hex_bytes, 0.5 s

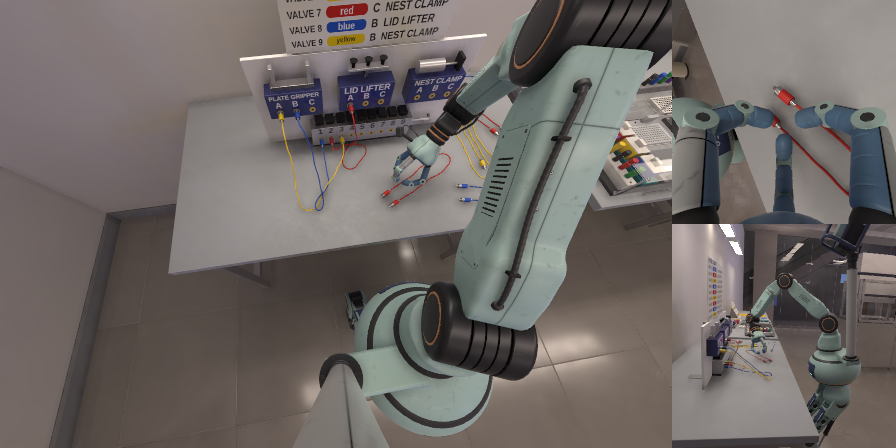R 195 605 392, -50 78 -37, 64 62 45, 24, tips 0 -20 133, 18 10 132, -17 10 133. Base. Head -9 68. Camera 661, 0 93 37, 100 0 0

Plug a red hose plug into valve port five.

80F835A147FF7A778ED4E800800800800800800800800800800800800800800
